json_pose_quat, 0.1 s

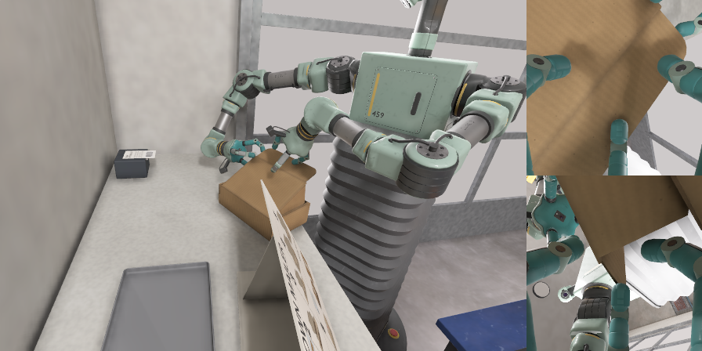R 266 -369 150, -8 99 13, -95 -4 -32, 50, tips 0 -37 146, 30 17 145, -19 19 142. L 294 -244 188, -19 -59 -79, -16 -77 61, 80, tips 0 49 146, 42 -25 146, -42 -18 146. Base. Camera 988 262 549, -69 -57 -44, -67 74 8
{"right": {"position": [0.266, -0.369, 0.150], "rotation": [0.592, -0.550, 0.361, 0.465], "gripper": 0.050, "thumb": [0.000, -0.037, 0.146], "index": [0.030, 0.017, 0.145], "middle": [-0.019, 0.019, 0.142]}, "left": {"position": [0.294, -0.244, 0.188], "rotation": [0.320, 0.939, -0.108, -0.062], "gripper": 0.080, "thumb": [0.000, 0.049, 0.146], "index": [0.042, -0.025, 0.146], "middle": [-0.042, -0.018, 0.146]}, "base": [0.000, 0.000, 0.000]}

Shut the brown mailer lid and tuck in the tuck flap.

{"right": {"position": [0.267, -0.367, 0.152], "rotation": [0.592, -0.549, 0.362, 0.466], "gripper": 0.072, "thumb": [0.000, -0.042, 0.147], "index": [0.036, 0.021, 0.146], "middle": [-0.042, 0.023, 0.147]}, "left": {"position": [0.306, -0.246, 0.169], "rotation": [0.329, 0.936, -0.127, -0.007], "gripper": 0.082, "thumb": [0.000, 0.050, 0.147], "index": [0.042, -0.024, 0.146], "middle": [-0.043, -0.028, 0.147]}}
